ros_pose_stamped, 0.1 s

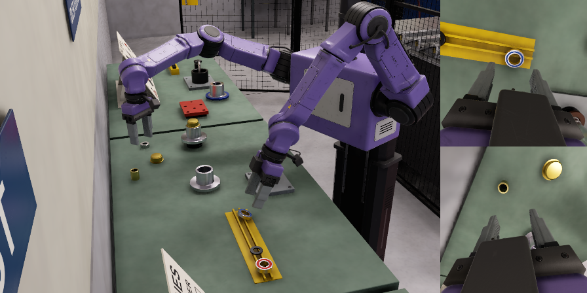R 623 -324 151, 0 0 -100, -94 -35 0, 55. L 498 78 68, 36 -16 -92, -42 -91 -1, 64. Base. Camera 1215 911 766, -53 -73 -44, -80 60 -4
right_pose: {position: {x: 0.6230, y: -0.3239, z: 0.1512}, orientation: {x: -0.822, y: 0.569, z: 0.002, w: 0.001}}
right_gripper: {position: 0.0550}
left_pose: {position: {x: 0.4976, y: 0.0779, z: 0.0683}, orientation: {x: 0.957, y: -0.210, z: 0.194, w: 0.040}}
left_gripper: {position: 0.0637}
base: {forward: 0.0000, left: 0.0000, turn_left: 0.000}

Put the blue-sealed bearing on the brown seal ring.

right_pose: {position: {x: 0.6231, y: -0.3240, z: 0.1510}, orientation: {x: -0.822, y: 0.569, z: 0.003, w: 0.001}}
left_pose: {position: {x: 0.5028, y: 0.0761, z: 0.0563}, orientation: {x: 0.958, y: -0.207, z: 0.196, w: 0.038}}
